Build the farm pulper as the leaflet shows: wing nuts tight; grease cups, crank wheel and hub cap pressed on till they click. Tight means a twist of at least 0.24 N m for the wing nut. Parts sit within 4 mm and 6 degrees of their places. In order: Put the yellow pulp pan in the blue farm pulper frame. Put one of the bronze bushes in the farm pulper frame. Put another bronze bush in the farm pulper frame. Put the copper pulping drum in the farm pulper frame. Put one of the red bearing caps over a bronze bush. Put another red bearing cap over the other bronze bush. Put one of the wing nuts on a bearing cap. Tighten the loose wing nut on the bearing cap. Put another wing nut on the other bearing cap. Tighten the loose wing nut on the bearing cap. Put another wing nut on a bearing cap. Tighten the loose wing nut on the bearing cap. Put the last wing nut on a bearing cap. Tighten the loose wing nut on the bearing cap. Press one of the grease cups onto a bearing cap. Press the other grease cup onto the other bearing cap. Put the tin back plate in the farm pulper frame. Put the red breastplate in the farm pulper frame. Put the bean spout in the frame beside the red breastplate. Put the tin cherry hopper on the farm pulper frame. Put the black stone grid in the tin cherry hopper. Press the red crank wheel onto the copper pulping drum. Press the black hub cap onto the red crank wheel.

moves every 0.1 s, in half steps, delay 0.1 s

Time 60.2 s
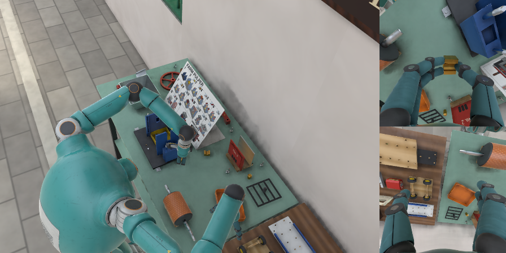C551 R547825391500600501438500578126t500425646i512574647m488574647e508770327 L502862490492600505509496600018t500531648i512497643m488496643e447779525

L466492566509442500500
L466494566507446499500
L470510561506460501500
L478524549504476502500
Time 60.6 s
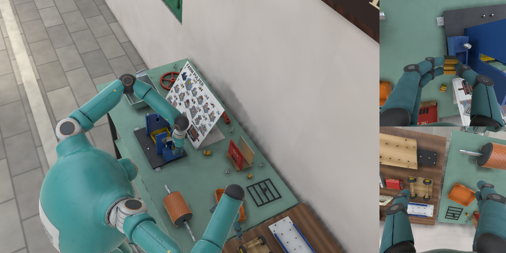C551 R547825391500600501438500578126t500425646i512574647m488574647e508770327 L495860504491599507466491594018t500531648i512497643m488496643e439775533

L488522527502488501500
L498506510
hold
hold
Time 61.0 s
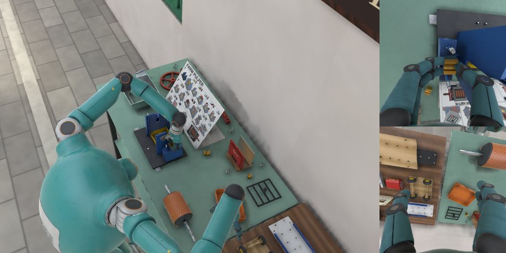C551 R547825391500600500438500578126t500425646i512574647m488574647e508770327 L492864511489599507455489589018t500531648i512497643m488496643e436777536

L503508499501500503500
L507514499503498503500
L506516501
L503512499
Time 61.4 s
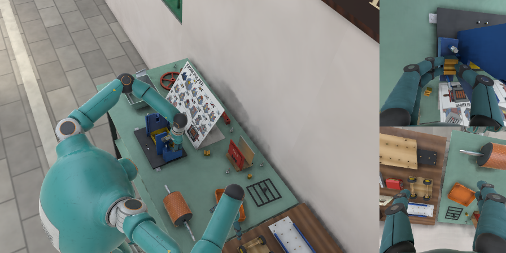C551 R547825391500600500438500578126t500425646i512574647m488574647e508770327 L493866511488599508455487588018t500531648i512497643m488496643e437778535

L503506497
L505500498
L503500497498500490500
L501502498495500482500
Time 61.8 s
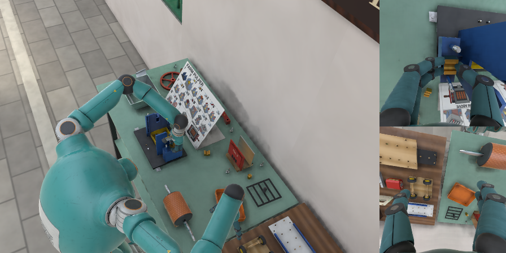C551 R547825391500600500438500578126t500425646i512574647m488574647e508770327 L493867511488599508455487588018t500532648i512497643m488497642e438779535

L498502499495500487500
L498502499
hold
hold
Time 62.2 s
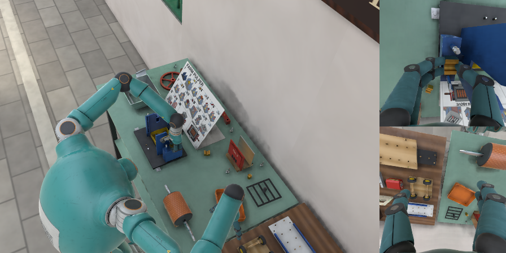C551 R547825391500600500438500578126t500425646i512574647m488574647e508770327 L493867511496600506454493588018t500532648i512498643m488497642e435778538

hold
L498504499t500482495i500501499m500502499
Lt500494499i500501500m500501500
Lt500501500i500499500m500499500
Lt500503500i500500499m500500499
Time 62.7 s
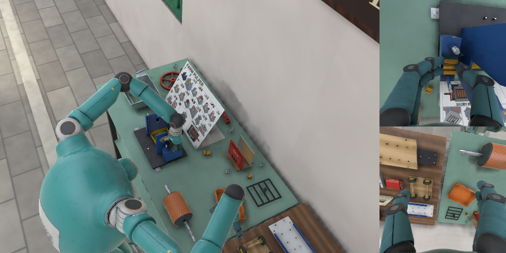C551 R547825391500600500438500578126t500425646i512574647m488574647e508770327 L493867511496600506454492588019t500531647i512495643m488495643e435778538

Lt500504500i500498500m500498500
Lt500504500i500496500m500496500
Lt500509499i500478503m500478503
Lt500508498i500477503m500477503
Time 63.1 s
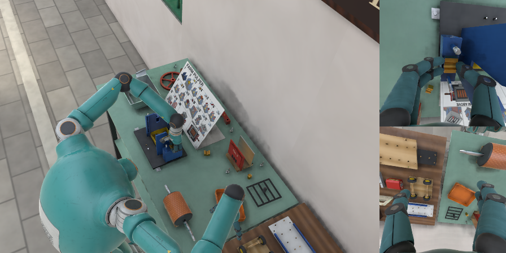C551 R547825391500600500438500578126t500425646i512574647m488574647e508770327 L493867511496600506454493589025t500536647i512494643m488494643e435778538

Lt500505498i500480503m500480503
Lt500501498i500489501
Lm500495501
Lt500499498
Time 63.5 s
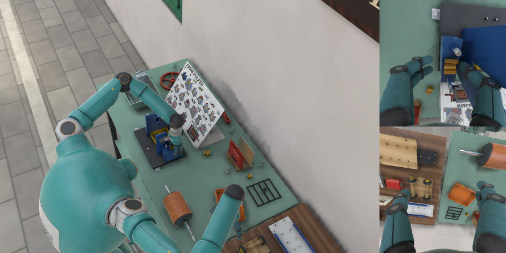C551 R547825391500600501438500578126t500425646i512574647m488574647e508770327 L493867511496600506454493588053t500542646i512472646m488472646e435778538

Lt500499499
Lm500499500
Lt500499500
hold
Lt500499501
hold
hold
Lt500500501
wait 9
Lt500501499
hold
hold
hold
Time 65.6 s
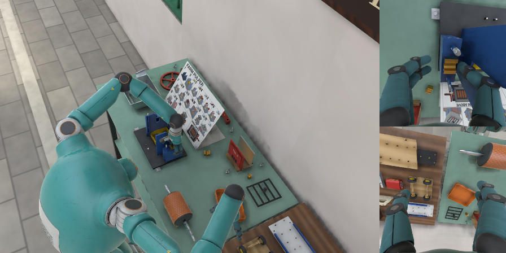C551 R547825391500600500438500578126t500425646i512574647m488574647e508770327 L493867511496600506454493588053t500539645i512470646m488469647e435778538

Lt500501500
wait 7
Lt500501501
hold
hold
hold
hold
Lt500499499
hold
hold
hold
hold
hold
hold
L500480500t500507500i500494500m500494500
L500458500t500510500i500492500m500493500
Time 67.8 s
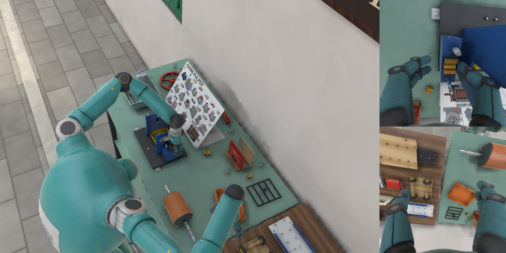C551 R547825391500600500438500578126t500425646i512574647m488574647e508770327 L493867511496600506454493588052t500538645i512470646m488469647e435778538

L502432495t500511500
L504420486t500505500m500496500
L505428489t500498500
L508452493500504500500t500493500
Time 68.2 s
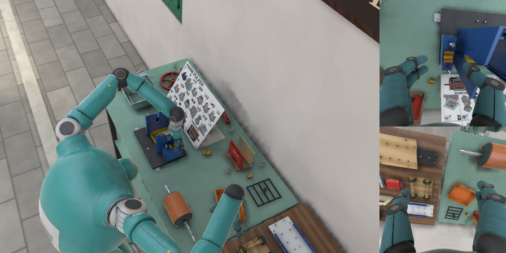C551 R547825391500600501438500578126t500425646i512574647m488574647e508770327 L494852509496600506454493588069t500549645i512462646m488463647e432771537

L530486478498514504500t500491500
L554518463497526507500
L577544471496540509500
L590554490496546509500
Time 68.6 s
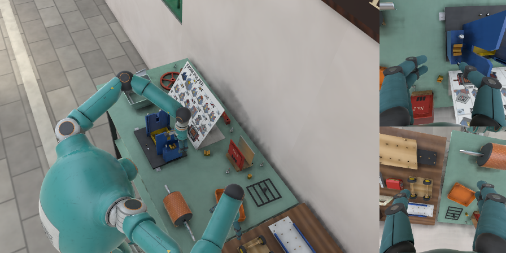C551 R547825391500600500438500578126t500425646i512574647m488574647e508770327 L502851504493600505467493594061t500540645i512462646m488462647e438772533

L582556504497540507500
L564550509498532505500
L538530508499518502500
hold
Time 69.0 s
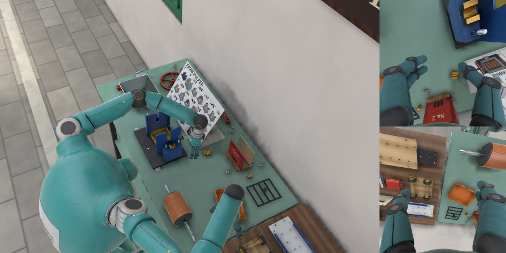C551 R547825391500600500438500578126t500425646i512574647m488574647e508770327 L517862504488599504494495600060t500539645i512462646m488462647e452786520

L501500503
hold
B501500500
B509497500
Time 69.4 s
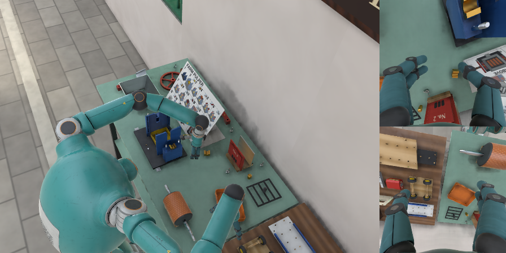C551 R547825391500600500438500578126t500425646i512574647m488574647e508770327 L518863505489599505495495600060t500539645i512462646m488462647e453787518

B524492501
B538488502
B545486502
B543487501
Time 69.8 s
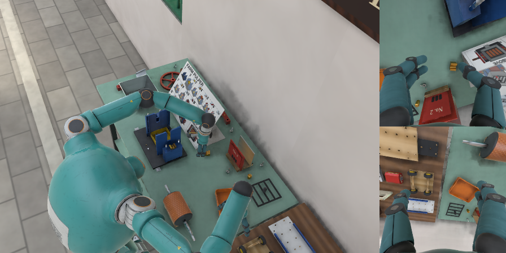C551 R558825396501600501438500578126t500425646i512574647m488574647e517769331 L528863509489599505494494600060t500539645i512462646m488462647e462787522

B532490501
B516495501
hold
hold
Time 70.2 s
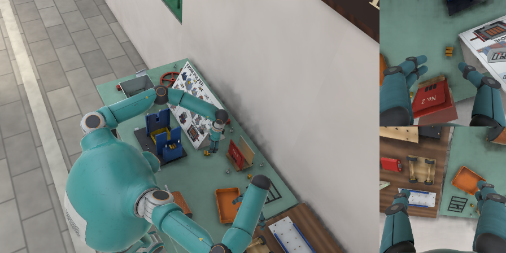C551 R571826401500600500437500578126t500425646i512574647m488574647e532770337 L541863515489599505494495600060t500539645i512462646m488462647e475787527

hold
hold
hold
hold
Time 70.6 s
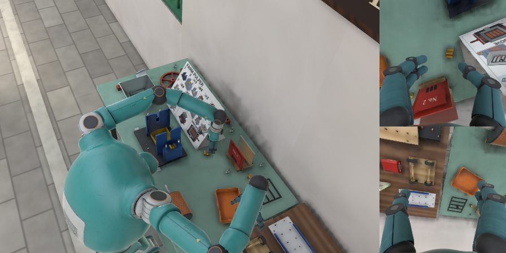C551 R570825401500600500437500578126t500425646i512574647m488574647e531770336 L539863514489599505494495600060t500539645i512462646m488462647e475787527

hold
hold
hold
L506532505
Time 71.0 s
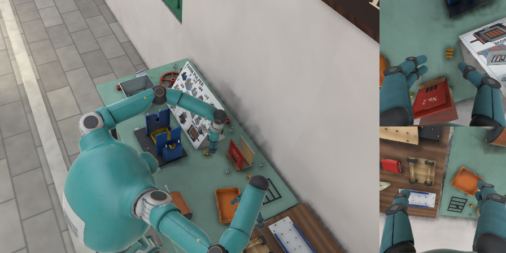C551 R570825401500600500437500578126t500425646i512574647m488574647e531770336 L539863514489599505494495600060t500539645i512462646m488462647e475787527

L508566510
L501588512
L494586513
L492556507
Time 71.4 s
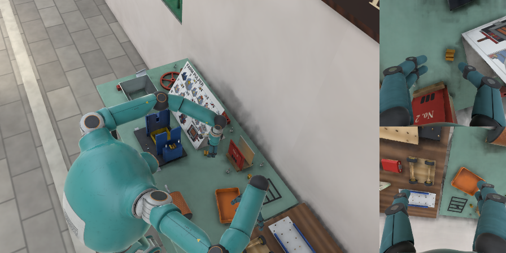C551 R570825401500600500437500578126t500425646i512574647m488574647e531770336 L540877516489599505494495600060t500539645i512462646m488462647e476795525

L497520503
hold
hold
Lt500508500i500509500m500508500
Li500511502m500512502
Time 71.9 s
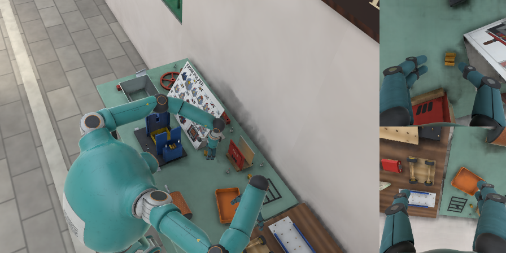C551 R570825401500600500437500578126t500425646i512574647m488574647e531770336 L539882517489599505494495600060t500539645i512462646m488462647e476799526

Li500516499m500516499
Li500516498m500517498
Li500517497m500518497
Li500515497m500516497
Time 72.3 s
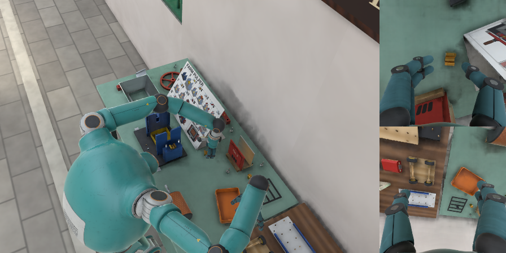C551 R570825401500600500437500578126t500425646i512574647m488574647e531770336 L539882517489599505494495600053t500547645i512477646m488477646e476799526

Li500515497m500515496
Li500513497m500512497
hold
hold
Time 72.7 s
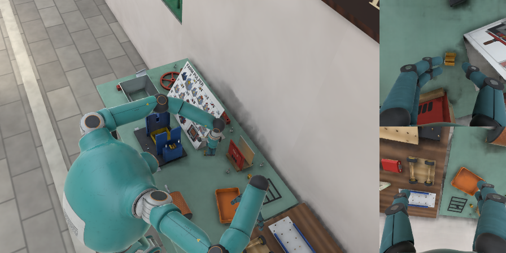C551 R570825401500600500437500578126t500425646i512574647m488574647e531770336 L539882517489599505494495600036t500547645i512494643m488495643e476799526

hold
Li500501500
L500504500500502500500
L496522498500506500500
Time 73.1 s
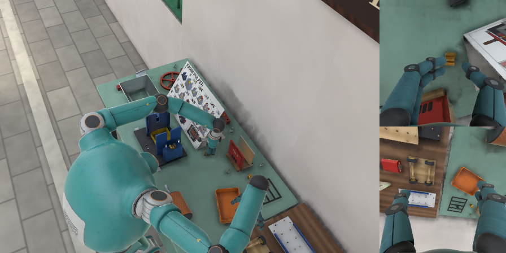C551 R570825401500600500437500578126t500425646i512574647m488574647e531770336 L539882517489599505494495600031t500547645i512499642m488499642e476799526

L495540498500510500500
L495538496500508500500
L499528497
L500522500
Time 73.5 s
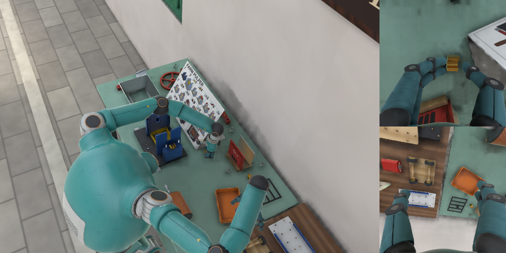C551 R570825401500600500437500578126t500425646i512574647m488574647e531770336 L539888516489599505499495600031t500547645i512499642m488499642e476803525

L500522500
L501514498
hold
hold
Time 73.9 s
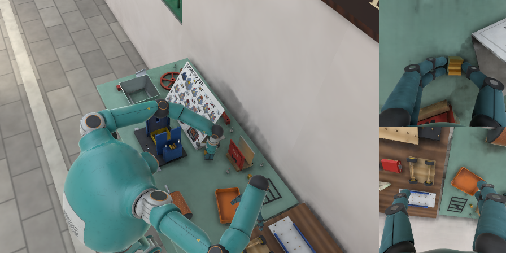C551 R570825401500600500437500578126t500425646i512574647m488574647e531770336 L539892516489599505499495600031t500547645i512499642m488499642e476806524

hold
Lt500479500
Lt500477500
Lt500477500
Lt500477497
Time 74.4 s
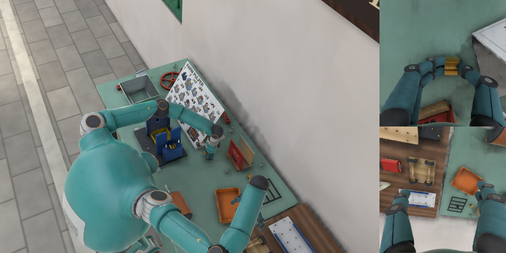C551 R570825401500600500437500578126t500425646i512574647m488574647e531770336 L539892516489599505499494600020t500534646i512497643m488497643e476806524

Lt500475495i500504498m500505498
Lt500472493i500508496m500509496
Lt500470490i500514494m500515493
Lt500469488i500518491m500518490
